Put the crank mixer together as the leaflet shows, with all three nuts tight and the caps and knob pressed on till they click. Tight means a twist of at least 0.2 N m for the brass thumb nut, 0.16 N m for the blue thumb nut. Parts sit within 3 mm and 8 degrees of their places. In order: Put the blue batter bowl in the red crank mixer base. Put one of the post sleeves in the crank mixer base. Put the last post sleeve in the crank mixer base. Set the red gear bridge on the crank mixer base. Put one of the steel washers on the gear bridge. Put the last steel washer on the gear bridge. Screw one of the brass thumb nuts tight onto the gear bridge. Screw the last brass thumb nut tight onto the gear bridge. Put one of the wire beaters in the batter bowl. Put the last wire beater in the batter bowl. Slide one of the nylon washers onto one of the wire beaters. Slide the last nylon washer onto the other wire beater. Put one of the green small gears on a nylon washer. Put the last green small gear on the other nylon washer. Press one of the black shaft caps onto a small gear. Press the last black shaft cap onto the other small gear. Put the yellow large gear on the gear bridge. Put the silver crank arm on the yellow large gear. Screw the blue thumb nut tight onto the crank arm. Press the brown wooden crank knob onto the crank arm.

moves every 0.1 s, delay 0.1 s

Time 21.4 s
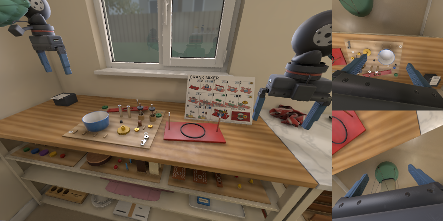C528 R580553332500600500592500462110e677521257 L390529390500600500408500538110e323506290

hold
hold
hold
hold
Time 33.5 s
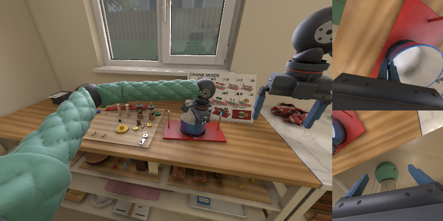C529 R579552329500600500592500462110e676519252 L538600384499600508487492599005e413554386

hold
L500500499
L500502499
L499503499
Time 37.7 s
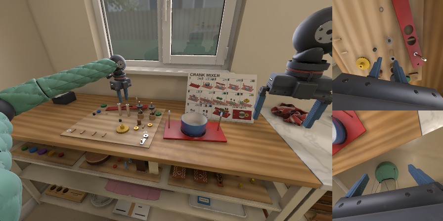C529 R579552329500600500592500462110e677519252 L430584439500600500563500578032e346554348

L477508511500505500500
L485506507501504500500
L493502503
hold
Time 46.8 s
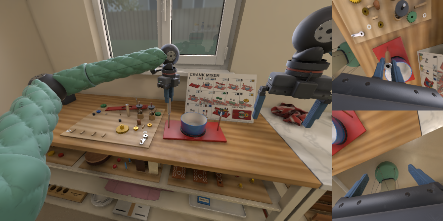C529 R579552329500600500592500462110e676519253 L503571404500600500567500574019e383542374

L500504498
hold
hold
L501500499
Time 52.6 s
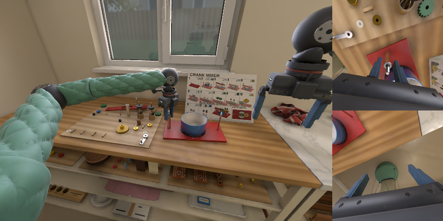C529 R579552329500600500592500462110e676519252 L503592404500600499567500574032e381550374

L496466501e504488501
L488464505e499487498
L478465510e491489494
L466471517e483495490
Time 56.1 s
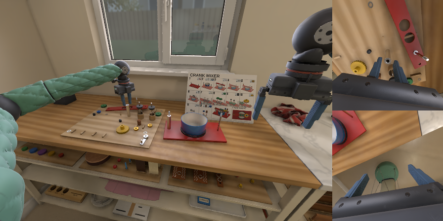C529 R579552329500600500592500462110e677520252 L438593440500600499567500574032e349554352

L500512499
L501507499
L501503498
hold
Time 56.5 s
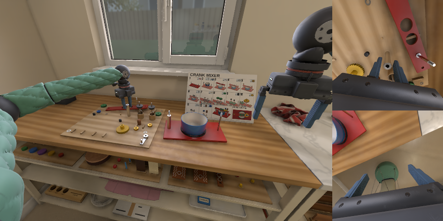C529 R579552329500600500592500462110e677519252 L438597440500600500567500574032e349555351

hold
L501498499500500500484
hold
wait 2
L500497498
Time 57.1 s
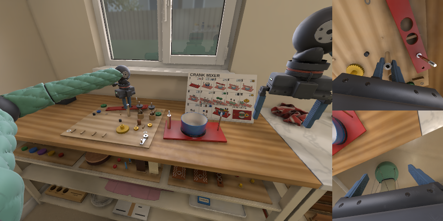C529 R579552329500600500592500462110e677519252 L438597441500600500567500574019e349555351

L500491498
L500484499500500500496
L501477499
L501473499
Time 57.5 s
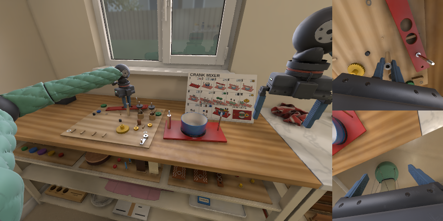C529 R579552329500600500592500462110e677519252 L438593440500600500567500574019e349554352

L501474499
L500480499
L500489499
hold
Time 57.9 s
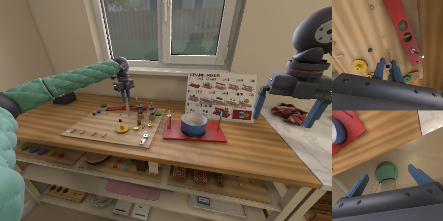C529 R579552329500600500592500462110e676519252 L438585440500600500567500574019e350552352

hold
hold
L502488498
L504478497e508492507
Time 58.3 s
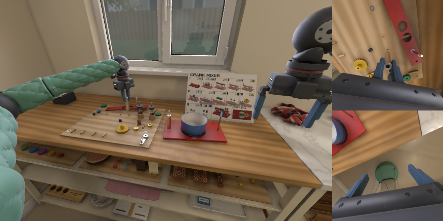C529 R579552329500600500592500462110e677519252 L438583440500600500567500574019e350552352

L512468495
L520464492
L532464489
L541466486
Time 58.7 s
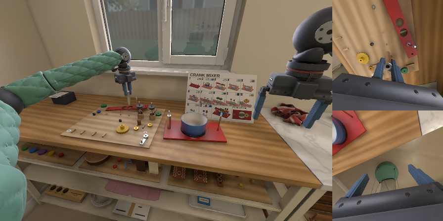C529 R579552329500600500592500462110e677519252 L446570438500600500567500574019e355547356

L548471484e529486522
L549477483e529487521
L552481482e533489523
L553485481e533491522
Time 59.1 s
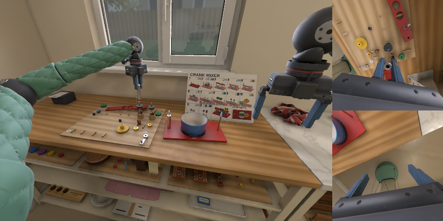C529 R579552329500600500592500462110e676519252 L466561431500600500567500574019e365542364

L553488482e535492522
L555490481e537492522
L555491482e539494522
L554493482e541493521
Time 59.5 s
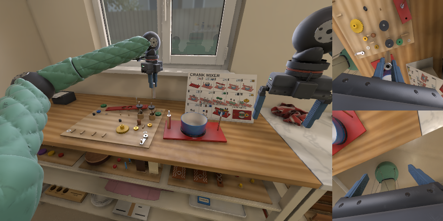C529 R579552329500600500592500462110e676519252 L487557424500600500567500574019e378538371

L555495481e542494520
L555495481e543494519
L555496481e545493518
L555497481
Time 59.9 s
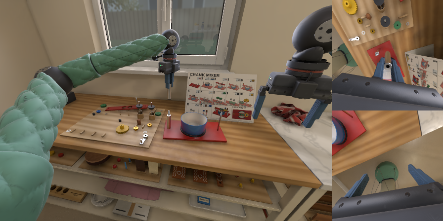C529 R579552329500600500592500462110e676519252 L510556417500600500567500574019e394534378

L553499481
L554500481
L554501482e550497513
L554501482e551495511
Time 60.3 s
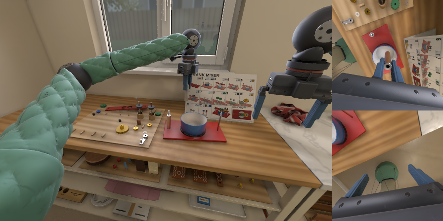C529 R579552329500600500592500462110e676519252 L532556409500600500567500574019e412532383

L553502482e550497509
L553503481e552500508
L552504482e551500506
L549504483
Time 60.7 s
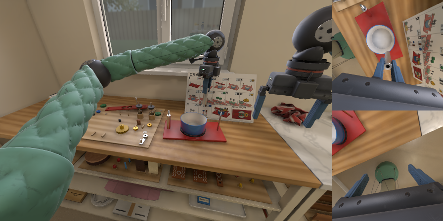C529 R579552329500600500592500462110e675519252 L554558402500600500567500574019e431530386

L543505485
L534504488
L525503491
L517502494
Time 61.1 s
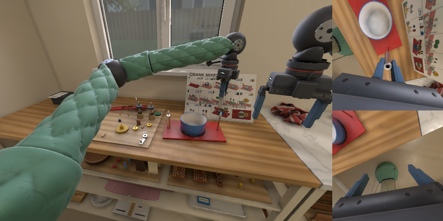C529 R578552329500600500592500462110e675519253 L569560397500600500567500574019e445530386

L507501496
L501499498
hold
hold
hold
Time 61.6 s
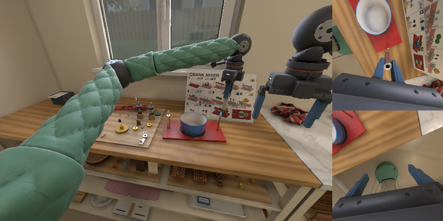C529 R578552329500600500592500462110e675519253 L571561396500600500567500574019e448530386

hold
L498499499
L497499500
hold
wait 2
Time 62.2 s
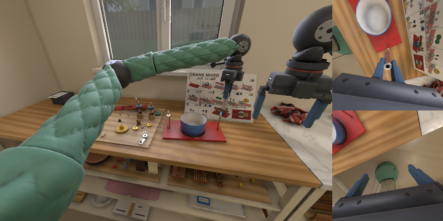C529 R578552329500600500592500462110e675519253 L571561396500600500567500574019e447531386

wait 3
L496504500e502504501
L494510502e498505501
L494512502e499509502
L496510501
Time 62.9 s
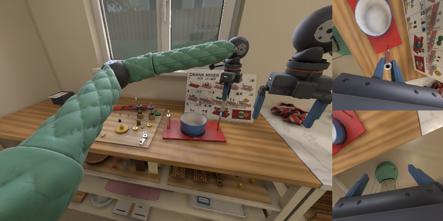C529 R578552329500600500592500462110e675519253 L570565397500600500567500574019e445531386

L498506500
hold
hold
hold
L498499499
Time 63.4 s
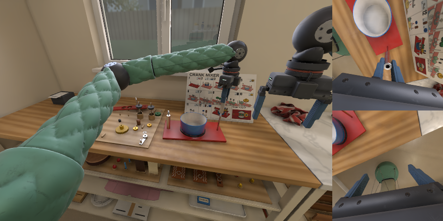C529 R579552329500600500592500462110e675519252 L569567397500600500567500574019e445533387

L498501499
L498503499
L499504500
L499506500
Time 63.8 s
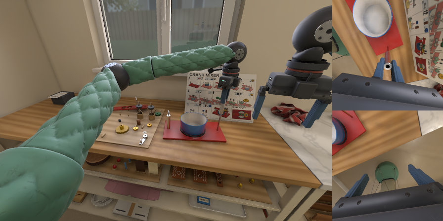C529 R579552329500600500592500462110e675519253 L569568397500600500567500574019e445534387

L499508499
L498509499
L498508499
L499505499
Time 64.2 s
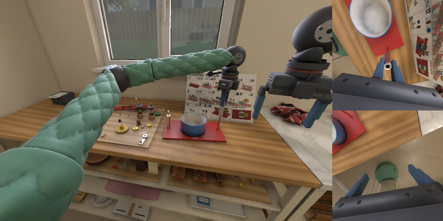C529 R579552329500600500592500462110e675519252 L569573397500600500567500574019e444536387

hold
hold
hold
L498506499
L498513499
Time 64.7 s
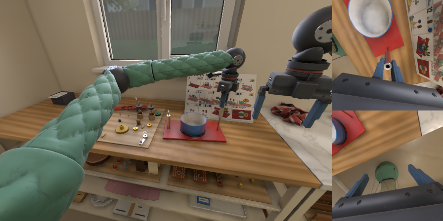C529 R579552329500600500592500462110e675519252 L569573397500600500567500574019e444537387

L498518500
L499518500e505512502
L499519499e503510501
L499518499
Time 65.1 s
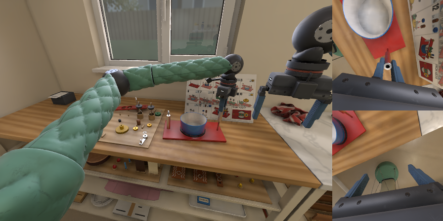C529 R579552329500600500592500462110e675519252 L569582397500600500567500574019e444541388

L498519499
L499518499
L499518499
L499517499
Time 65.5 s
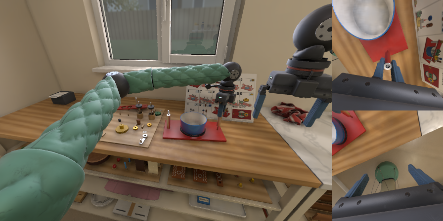C529 R579551329500600500592500462110e675519252 L569589397500600500567500574019e443544389

L499513499
L499508499
L499504500
hold
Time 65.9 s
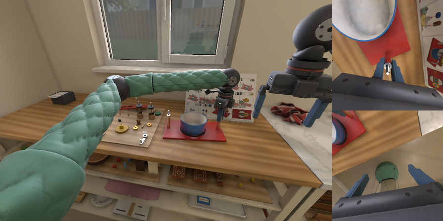C529 R579551329500600500592500462110e675519252 L569595397500600500567500574019e443547389

hold
hold
L499499499500500500515
L499499499500500500509
hold
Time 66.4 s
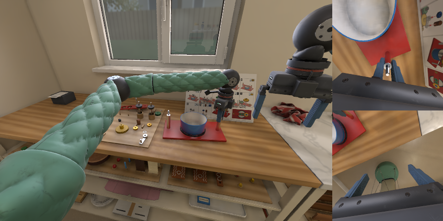C529 R579551329500600500592500462110e675519253 L570595397500600500567500574033e444547389

hold
hold
hold
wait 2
Re501500504 L498489500500500500534e504495500
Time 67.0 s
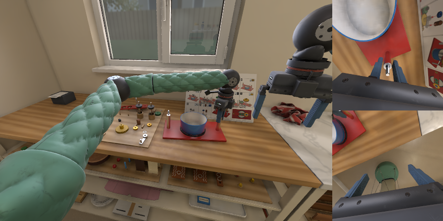C529 R579551329500600500592500462110e675519252 L570595397500600500567500574028e443547389

L498479500
L498470500
L496469499
L488462504500498500500
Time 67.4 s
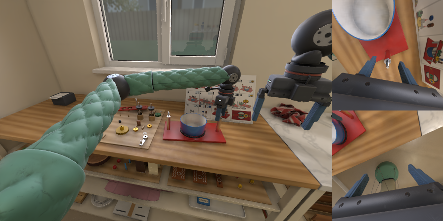C529 R579553329500600500592500462110e675520253 L569587397500600500567500574062e443544389

L479458509500497500500e489484498
L467462514500495500500e477485497
L459467517500494499500e471490497
L451474520500493499500e463495496
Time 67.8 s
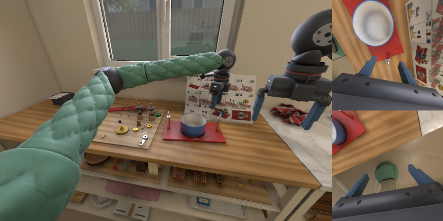C529 R578553329500600500592500462110e675520253 L557572403500600500562500578062e433536387

L450480521499493500500e464499496
L448486523499493500500e463502495
L449491523499493500500e463504494
L448494523500493500500e463506493
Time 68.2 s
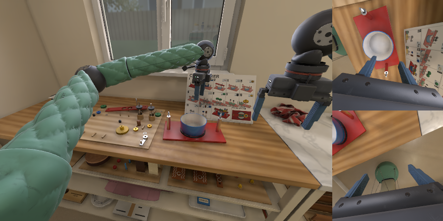C529 R579553329500600500592500462110e676520252 L537566412501600499554500584062e416536385

L447496523500492500500e463507492
L447498522499492499500e464508491
L447500522499493499500e465508490
L447502522499493500500e468509490
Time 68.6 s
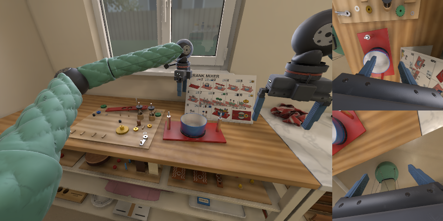C529 R579553329500600500592500462110e676520252 L516565422502600498545501589062e398538380

L448504523500492500500e470510490
L448505523500492500500e470511489
L448506522500493500500e473510489
L448508522499493500500e475510489
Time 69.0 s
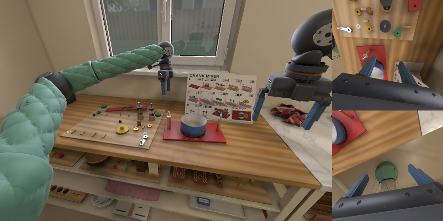C529 R579553329500600500592500462110e676520252 L494568432503600498535501594062e384541375

L449509522500492499500e476511489
L450510522500492499500e476510488
L450511521500493500500e481509490
L450513522500493500500e482510490
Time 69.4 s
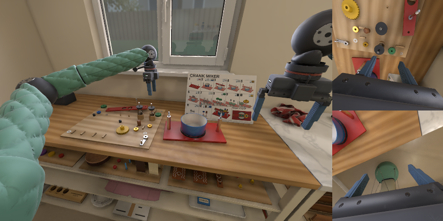C529 R579553329500600500592500462110e676520252 L474573442504600497525502597062e372545369

L451515522500493500500e483511490
L452516521500493499500e485510491
L452519521500493499500e487510492
L452520521500493500500e489510493
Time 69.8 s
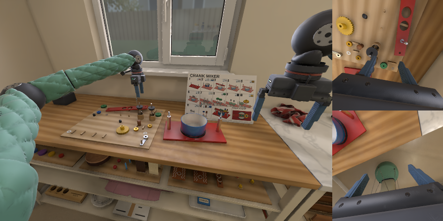C529 R579553329500600500592500462110e676520252 L453580452506600497515502599062e363548363

L455522520500493500500e491510494
L457526518500493500500e493512496
L462529516500494499500e494513496
L468530513500495500500e497511498
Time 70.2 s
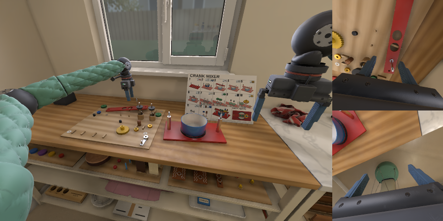C529 R579554329500600500592500462110e677520252 L436592460507600497506503600062e358553359

L478529509501497500500
L489521505501498500500
L494516501
L498508499
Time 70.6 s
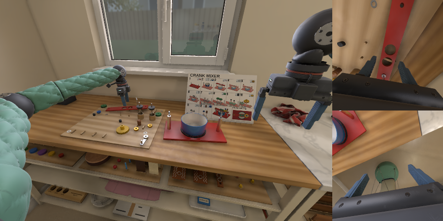C529 R579553329500600500592500462110e677520252 L429602463507600497502502600062e356556358

L500501499
L501498499
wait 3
L501497498
L502497498
hold
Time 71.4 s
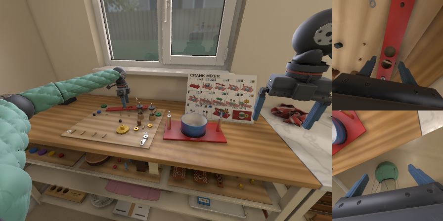C529 R579553329500600500592500462110e677520252 L429603463507600498502502600062e356556358

hold
hold
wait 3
L501504499
L501510500
